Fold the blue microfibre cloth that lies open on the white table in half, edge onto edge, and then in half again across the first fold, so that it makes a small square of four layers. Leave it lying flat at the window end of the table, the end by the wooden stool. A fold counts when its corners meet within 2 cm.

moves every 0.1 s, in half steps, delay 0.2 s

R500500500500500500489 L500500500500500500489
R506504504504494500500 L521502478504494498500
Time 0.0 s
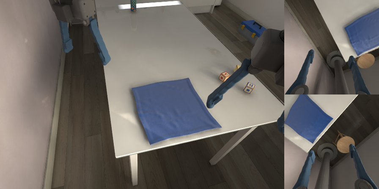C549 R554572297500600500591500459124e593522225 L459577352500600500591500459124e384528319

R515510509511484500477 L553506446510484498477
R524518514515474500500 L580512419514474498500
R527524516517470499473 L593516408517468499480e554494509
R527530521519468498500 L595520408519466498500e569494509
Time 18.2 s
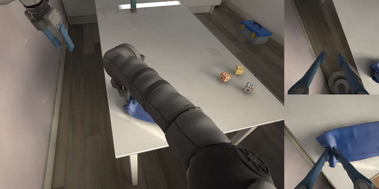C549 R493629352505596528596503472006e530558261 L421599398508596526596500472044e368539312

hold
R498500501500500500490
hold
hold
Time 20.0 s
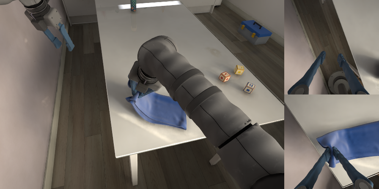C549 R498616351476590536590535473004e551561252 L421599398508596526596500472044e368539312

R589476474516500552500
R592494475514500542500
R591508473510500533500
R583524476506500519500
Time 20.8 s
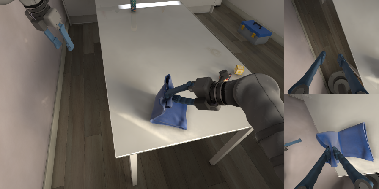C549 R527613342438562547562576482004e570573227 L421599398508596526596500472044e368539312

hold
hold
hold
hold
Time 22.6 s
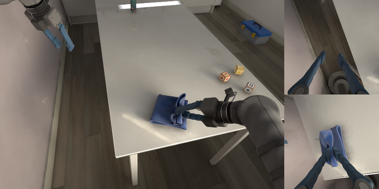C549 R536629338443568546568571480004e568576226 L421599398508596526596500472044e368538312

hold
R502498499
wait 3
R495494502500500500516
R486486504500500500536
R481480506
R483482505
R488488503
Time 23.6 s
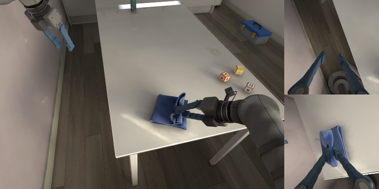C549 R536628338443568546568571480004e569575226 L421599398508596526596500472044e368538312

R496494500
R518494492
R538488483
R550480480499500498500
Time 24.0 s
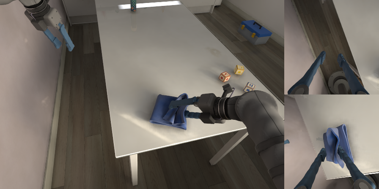C549 R533626339443568546568571480040e569575226 L421599398508596526596500472044e368538312

R551470482498500495491
R550460500495500483500
R550456519491500469474
R537470549486500458500
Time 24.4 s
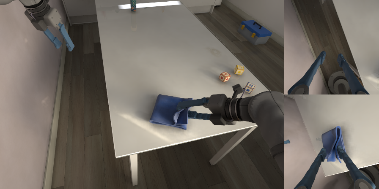C549 R541623336444569546569570480040e573573223 L421599398508596526596500472044e368538312

R525490570485500452476
R509512579486500454500
R502528574488500459500
R498546549492500473500
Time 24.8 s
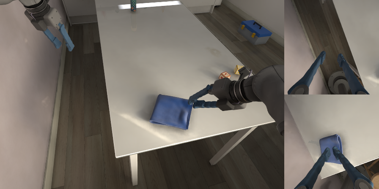C549 R548618343460582540582552476000e573564233 L421599398508596526596500472044e368538312

R500558524
R501560506
R501554502
R498536501
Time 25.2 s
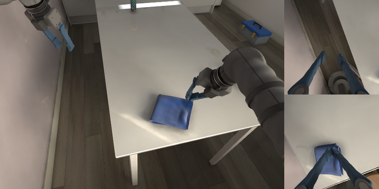C549 R548624352475590535590535474000e562559246 L421599398507596526596500472044e368538312

hold
hold
hold
hold
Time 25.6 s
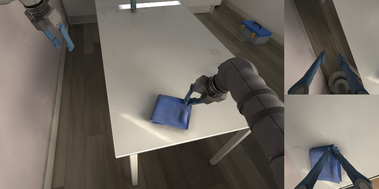C549 R548631353476590536590534474000e559561247 L421599398508596526596500472044e368538312

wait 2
R500474500
R500448500
R502428499
R500426496500500500510
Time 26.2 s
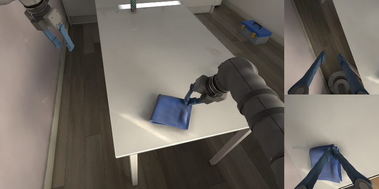C549 R548629353476590536590534474000e560561246 L421599398508596526596500472044e368539312

R498426486500500500508
R497424473498500501518
R496428456498500501500e552480464
R495432443498500501532
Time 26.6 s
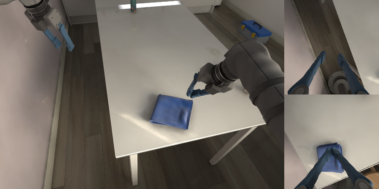C549 R548616351476590536590534474000e565558245 L421599398508596526596500472044e368539312

R491438430
R488442420498500501537
R486448410
R487456407
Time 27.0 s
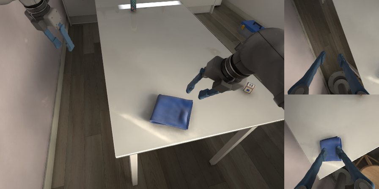C549 R546603339477590536590534473048e578554234 L421599398508596526596500472044e368539312

R491474432
R495488465
hold
hold
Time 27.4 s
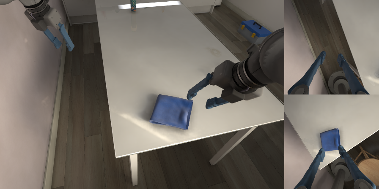C549 R545597327477590537590534473050e584553226 L421599398508596526596500472044e368539312

hold
R489528505488498488478
R478556510477496473460
R469584514470496461460
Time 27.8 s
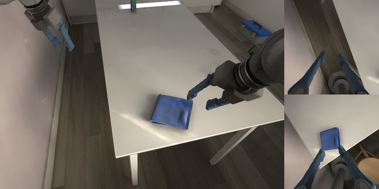C549 R545597327477591535590534473050e585553225 L421599398508596526596500472044e368539312

R471594513471496458460
R478604510476498467500
R485606506483498477466
R493600503
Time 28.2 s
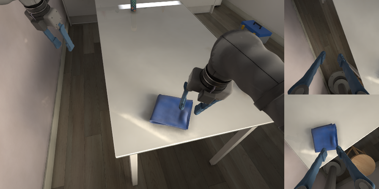C549 R540611329496598519596509472021e576552238 L421599398507596526596500472044e368538312

R496586502498500495500
R500568500
R499552498
R500530500
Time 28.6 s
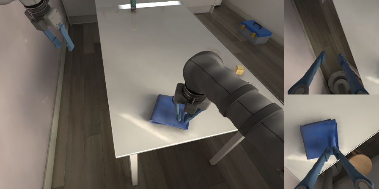C549 R538628330504599513596500472003e567557244 L421599398508596526596500472044e368538312

R500514500
hold
hold
hold
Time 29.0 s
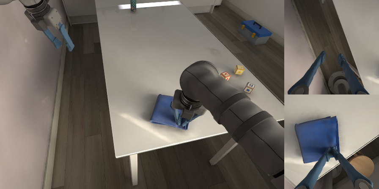C549 R538633330504599513596500472000e565561243 L421599398508596526596500472044e368538312

hold
R500478500
R500456500
R500436500
R502432499501500502511
R504428498502500505500
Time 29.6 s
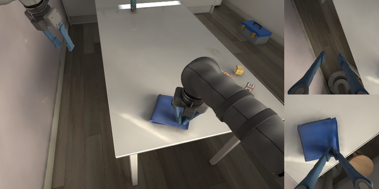C549 R538629330504599514596500472000e566559243 L421599398508596526596500472044e368539312

R507426497507502510533
R511422495512502517500
R515420494516502521540
R518424492520502526536
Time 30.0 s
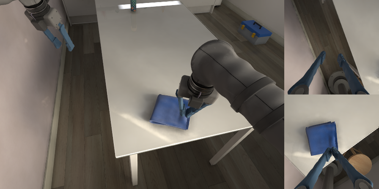C549 R539616329500599517596505471008e570554242 L421599398508596526596500472044e368539312

R520430491521502528540
R520438491521502528500
R520444491520502526500
R514464492513500520500
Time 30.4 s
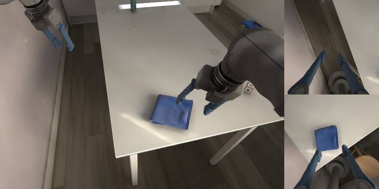C549 R542603328486595529593522472080e580552233 L421599398508596526596500472044e368539312

hold
hold
R498500501500500500500
R500500500
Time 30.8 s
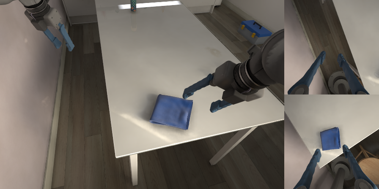C549 R545597327476590536590534474080e585553225 L421599398508596526596500472044e368539312

hold
hold
hold
hold
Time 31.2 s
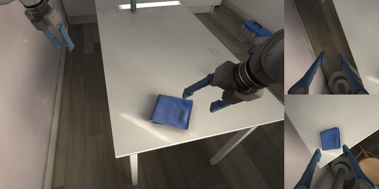C549 R544597327476590536590534474080e585553225 L421599398508596526596500472044e368539312

hold
hold
hold
hold
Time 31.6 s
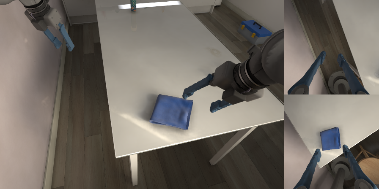C549 R544597327476590536590534474080e585553225 L421599398508596526596500472044e368539312

hold
hold
hold
hold
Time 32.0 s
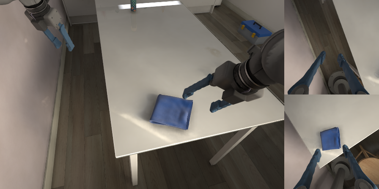C549 R544597327476590536590534474080e585553225 L421599398508596526596500472044e368539312

done
